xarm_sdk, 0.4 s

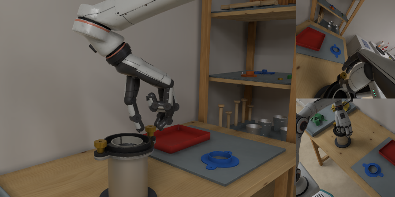R 603 71 194, 0 -4 -100, -36 -93 4, 32, tips 21 40 177, 33 93 178, 9 93 178, -14 57 94, -30 55 84. Base. Camera 27 574 404, 74 -64 -18, -65 -76 0
arm.set_servo_cartesian([602.8, 70.6, 194.4, 177.9, -0.5, -20.9])
arm.set_gripper_position(199)
arm.move_thumb(21.4, 39.7, 176.8)
arm.move_index(33.3, 93.2, 177.9)
arm.move_middle(9.3, 92.7, 177.6)
arm.move_ring(-13.8, 57.1, 93.5)
arm.move_little(-30.4, 55.4, 84.4)
base.move(0.0, 0.0, 0.0)

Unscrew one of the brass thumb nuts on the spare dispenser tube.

arm.set_servo_cartesian([602.5, 70.1, 191.1, 177.8, 0.0, -34.5])
arm.set_gripper_position(123)
arm.move_thumb(21.3, 43.4, 175.9)
arm.move_index(33.3, 84.9, 177.9)
arm.move_middle(9.3, 85.7, 177.6)
arm.move_little(-29.7, 55.6, 84.1)
base.move(0.1, -0.1, 0.0)
